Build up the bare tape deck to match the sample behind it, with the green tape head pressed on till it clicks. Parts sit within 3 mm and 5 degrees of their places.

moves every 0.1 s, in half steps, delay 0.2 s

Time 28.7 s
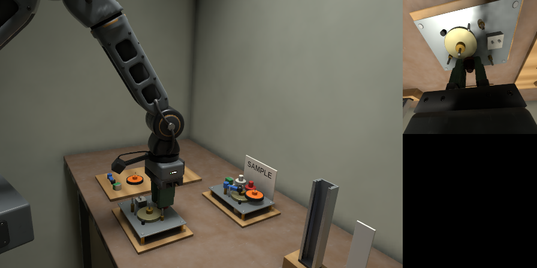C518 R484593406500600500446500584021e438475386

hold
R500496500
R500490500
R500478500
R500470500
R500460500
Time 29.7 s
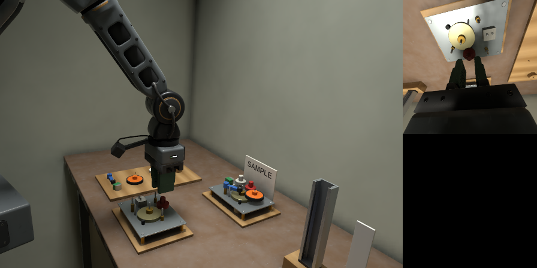C518 R483583407500600500446500584021e433470383

R484496571
R481504578
R480506582502500501503
R481506584
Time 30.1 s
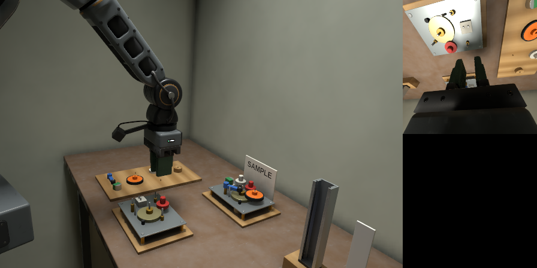C518 R480579420500600499446500584021e429469387

R482506587500500500505
R481506589
R480506586
R481506584
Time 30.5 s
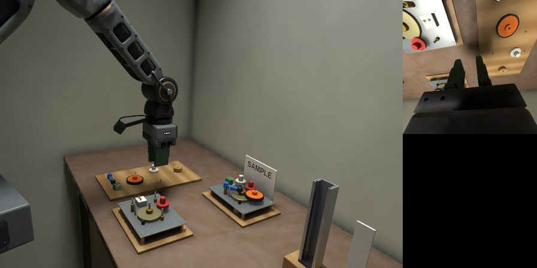C518 R476581438500600499446501584026e429473396

R481504583
R480504580
R482506576502500501504
R484516569
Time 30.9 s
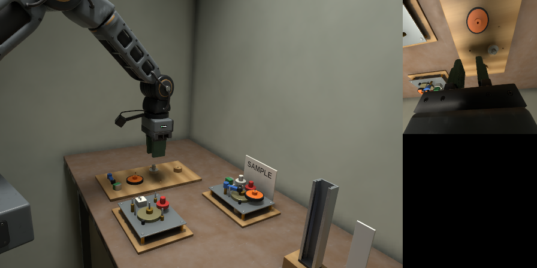C518 R472582456500600499446501584026e428479405

R488526557
R492538535
R497544516
R499544504
